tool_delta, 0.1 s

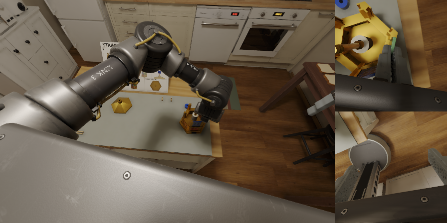R 455 318 177, 0 100 0, 97 0 -26, 110. L 194 596 331, 20 91 35, 87 0 -50, 4. Base. Head 15 59. Camera 751, 0 86 51, 100 0 0

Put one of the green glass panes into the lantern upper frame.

R500500500 L493500516500500500496 B500500500 E499500
